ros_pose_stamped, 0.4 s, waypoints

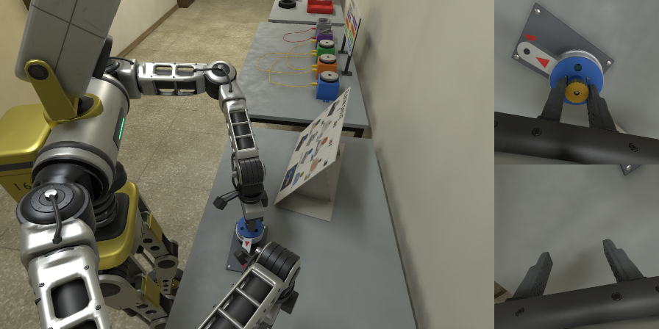R 380 -322 132, 0 0 -100, 64 77 0, 70. L 382 -67 94, 0 0 -100, -3 100 0, 28. Base. Camera 293 -525 786, 12 70 -70, 98 -18 0
right_pose: {position: {x: 0.3802, y: -0.3216, z: 0.1319}, orientation: {x: 0.341, y: 0.940, z: -0.001, w: 0.001}}
right_gripper: {position: 0.0703}
left_pose: {position: {x: 0.3824, y: -0.0667, z: 0.0942}, orientation: {x: -0.015, y: 1.000, z: 0.001, w: 0.001}}
left_gripper: {position: 0.0285}
base: {forward: 0.0000, left: 0.0000, turn_left: 0.000}

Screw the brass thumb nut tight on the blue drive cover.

right_pose: {position: {x: 0.3802, y: -0.3217, z: 0.1326}, orientation: {x: 0.341, y: 0.940, z: 0.000, w: 0.001}}
left_pose: {position: {x: 0.3826, y: -0.0666, z: 0.0942}, orientation: {x: 0.030, y: 1.000, z: 0.001, w: 0.001}}
left_gripper: {position: 0.0000}
